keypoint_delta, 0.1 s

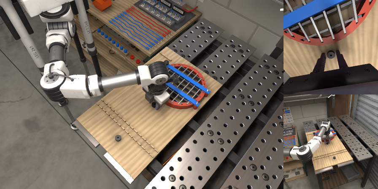R 65 830 456, 0 100 0, 66 0 -75, 34. Base. Camera 859, 1 85 52, 100 -1 0

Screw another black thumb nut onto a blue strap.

R500500500522500475478500525
